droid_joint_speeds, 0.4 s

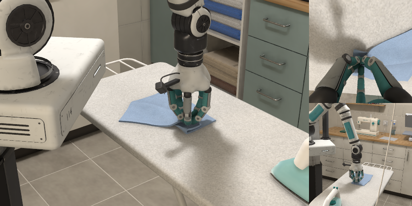R joints -50 36 122 1 22 -41, 333 329 906, -1 0 -100, 0 100 0, 14, tips 0 -8 144, 5 1 145, 11 15 142, -10 16 142, -11 1 146. Torso joints 787. Camera 421 -746 1498, -14 88 -45, 99 15 -1

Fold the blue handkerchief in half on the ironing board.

[0.00, -0.01, 0.00, 0.00, 0.01, 0.00, 0.68, 0.000, -0.092, 0.027, 0.114, -0.038, 0.043, 0.044, 0.063, 0.035, -0.046, 0.063, 0.035, -0.112, -0.035, 0.044, 0.000]
